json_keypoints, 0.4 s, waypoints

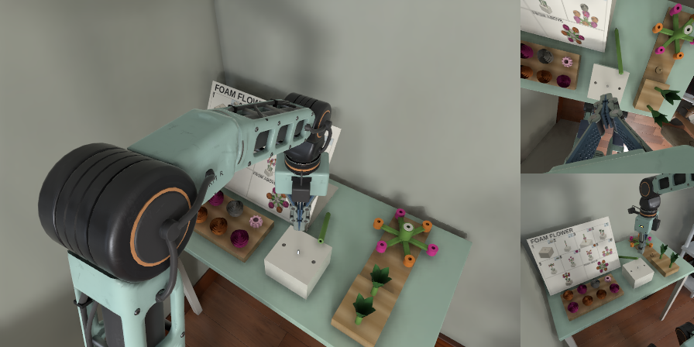R 477 65 207, 0 0 -100, 49 -87 0, 0. Base. Camera 84 -157 842, 53 43 -73, 58 -81 -6
{"arm": {"points": [477.2, 64.9, 327.0, 471.8, 74.0, 207.1, 481.6, 56.6, 207.0]}, "base": [0.0, 0.0, 0.000]}

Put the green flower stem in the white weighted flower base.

{"arm": {"points": [476.2, 65.2, 327.0, 473.2, 74.7, 207.0, 480.2, 55.9, 207.0]}, "base": [0.1, 0.1, 0.000]}
